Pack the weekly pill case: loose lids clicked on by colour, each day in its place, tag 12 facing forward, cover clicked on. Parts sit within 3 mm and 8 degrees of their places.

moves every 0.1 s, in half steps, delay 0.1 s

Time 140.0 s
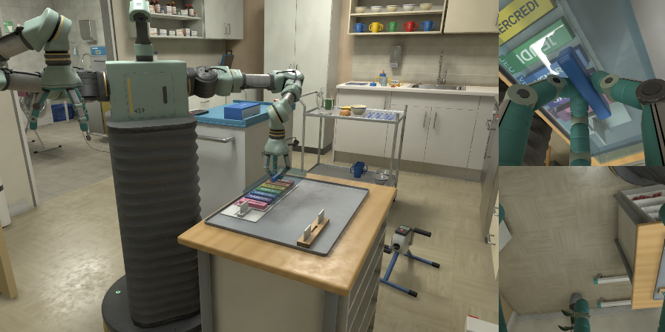C518 R381547489500600500593500537142t500418647i571541647m429541647e316515490 L527616576500600502587501451007t500517646i506494643m494494643e546535637

L464510573
L475520547
L487526523t500472482i489521487m511521487
L495528509
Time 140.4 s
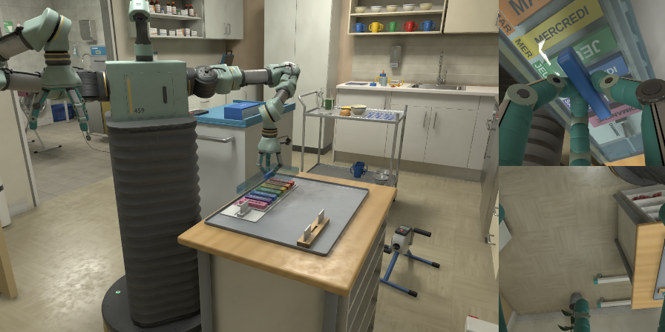C518 R380547489500600500593500537142t500418647i571541647m429541647e316515490 L521619588499600502587501451007t500517646i506494643m494494643e543528646

L497524503
L499516502i490521488m510521488
hold
hold
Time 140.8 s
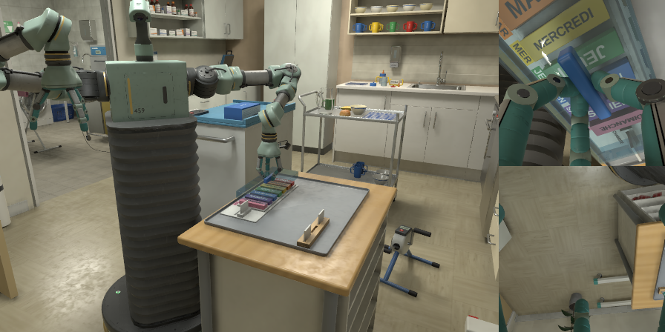C518 R381547489500600500593500537142t500418647i571541647m429541647e316515490 L521623588499600502587502451007t500518646i506494643m494494643e544530645

L499498502i491521488m509521488
hold
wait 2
L497506503500500503500
L496516505502498504500
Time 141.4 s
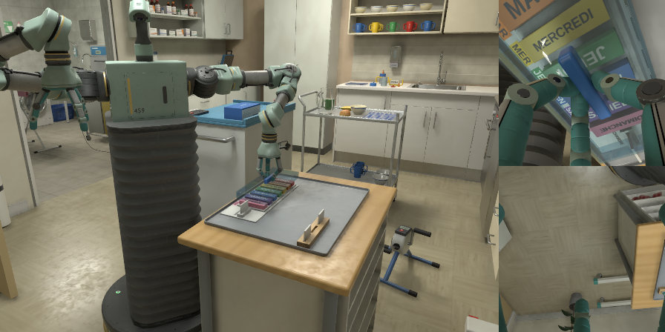C518 R381547489500600500593500537142t500418647i571541647m429541647e316515490 L521623588499600502587502451007t500518646i506494643m494494643e544530644

L496526505
L496530505
L497526503502500501500t500471481i492521489m508521489
L500520503
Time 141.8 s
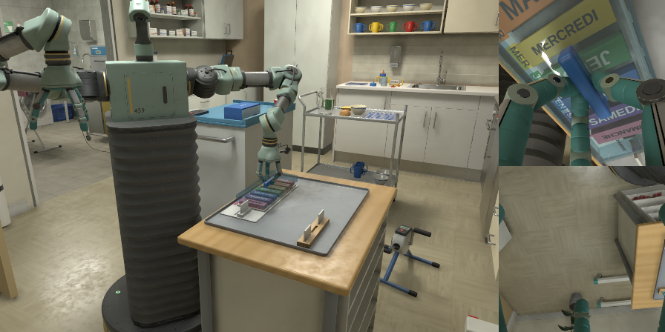C518 R381547489500600500593500537142t500418647i571541647m429541647e316515490 L521628589497600503588504452007t500518646i506494643m494494643e544532643

L499512504
L495506509
L495504509497500497500
L494504508495500496500
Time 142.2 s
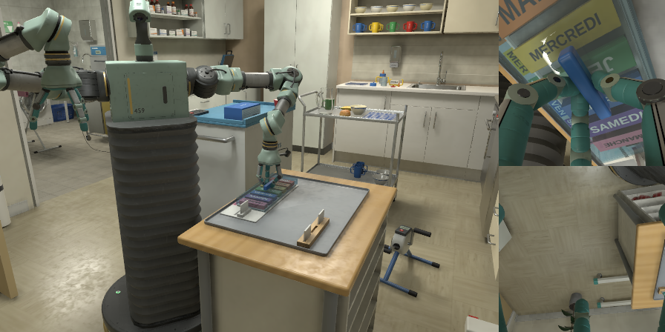C518 R381547489500600500593500537142t500418647i571541647m429541647e316515490 L521630589497600504588505452007t500518646i507494644m494494643e545533642

L495506506494500495500
L496506505495500496500
L497504503497500497500
hold
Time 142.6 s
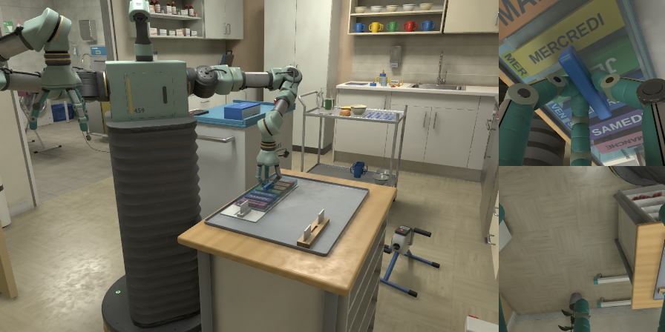C518 R380547489500600500593500537142t500418647i571541647m429541647e316515490 L521632590499600500588501452008t500518646i507494644m494494643e544533642

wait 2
L499508502t500470480
L499518502
L500524503
L499530504
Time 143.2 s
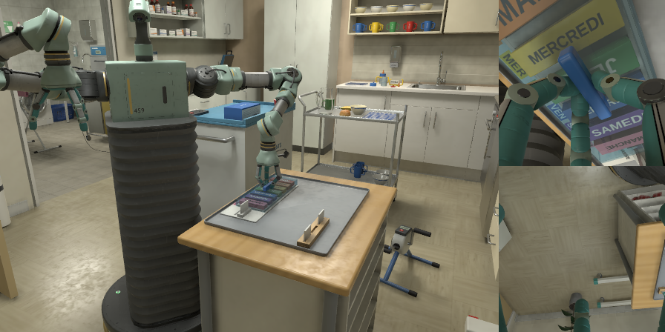C518 R380547489500600500593500537142t500418647i571541647m429541647e316515490 L520632590500600500588500452007t500518645i507494644m494494643e544533642

L499528504t500474486i478515480m522515481
hold
L499528504
hold
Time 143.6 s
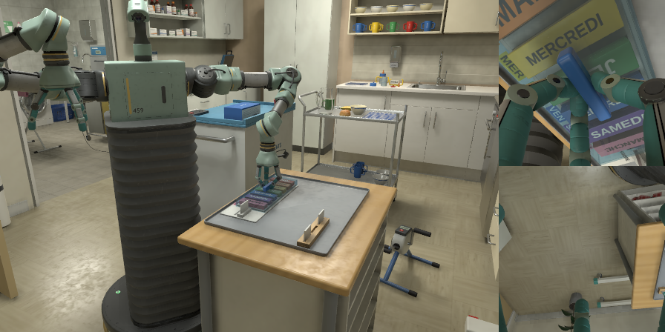C518 R380547489500600500593500537142t500418647i571541647m429541647e316515490 L521633589501600499588499452007t500517644i506493643m495493643e545533642

Lm520516482
hold
L498518506
L498504506
L498492506
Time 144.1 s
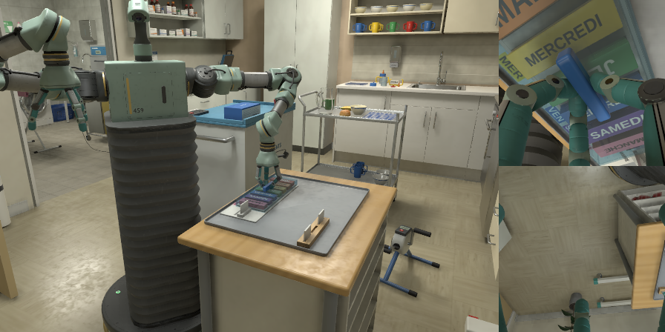C518 R380547489500600500593500537142t500418647i571541647m429541647e316515490 L521633589501600499588498452007t500516644i506493643m495493642e545533642

L498484506
L496480505
hold
hold
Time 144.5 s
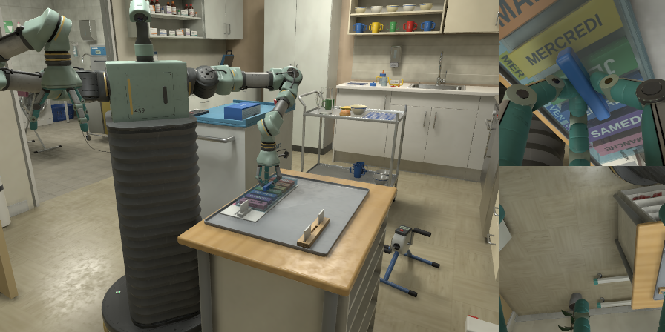C518 R381547489500600500593500537142t500418647i571541647m429541647e316515490 L521632590499600500588501452007t500517645i506493643m495493643e544532643

Li479516481
hold
hold
L500498500
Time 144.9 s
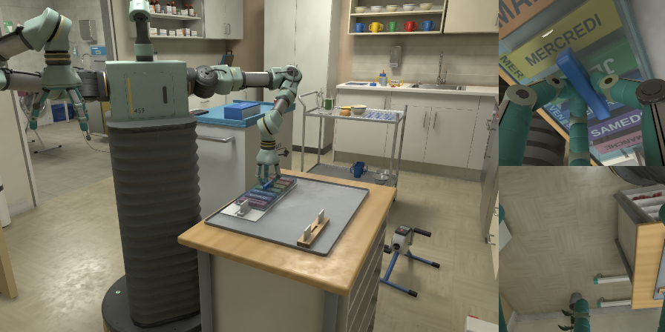C518 R381547489500600500593500537142t500418647i571541647m429541647e316515490 L521631590499600500588501452007t500517645i506493643m495493643e544532643

L497504500t500480490i483513487m516513487
L497506500t500493497i494505496m506505496
L497504500t500501500i501500500m499500500
Lt500502500i502499500m498499500
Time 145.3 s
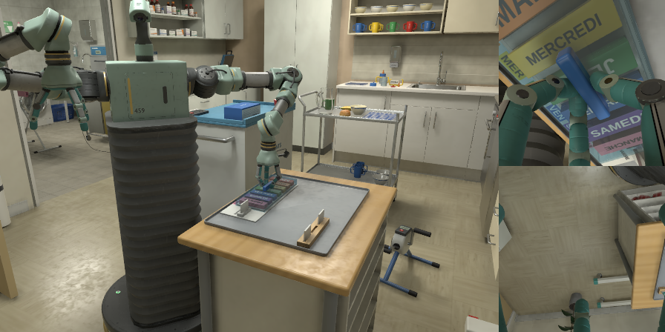C518 R381547489500600500593500537142t500418647i571541647m429541647e316515490 L521632590499600500588501452008t500517646i506492643m495492643e544533643

Lt500503500i502499500m497499500
Lt500504500i503499500m497499500
Lt500511500i514495501m486495501
Lt500513500i518494502m482494502
